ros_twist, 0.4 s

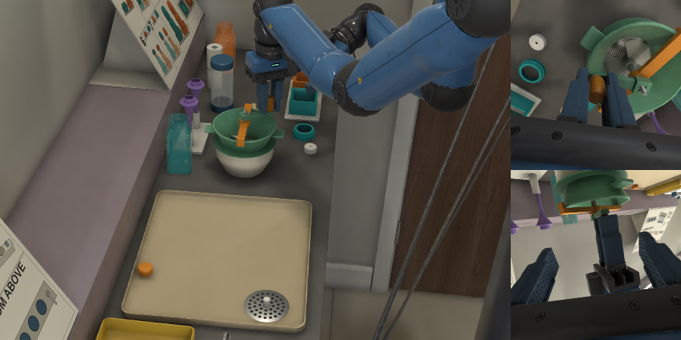R 375 -311 180, 63 70 -35, -74 67 0, 94. L 420 -238 148, 0 0 -100, 86 51 0, 20. Base. Camera 225 1248 1034, 12 -81 -58, -99 -16 3

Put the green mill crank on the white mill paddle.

right_twist: {linear: {x: 0.000, y: 0.000, z: 0.000}, angular: {x: 0.00, y: 0.00, z: 0.00}}
right_gripper: {position: 0.094}
left_twist: {linear: {x: 0.011, y: -0.016, z: 0.002}, angular: {x: -0.01, y: -0.01, z: 0.37}}
left_gripper: {position: 0.000}
cmd_vel: {linear: {x: 0.000, y: 0.000}, angular: {z: 0.000}}
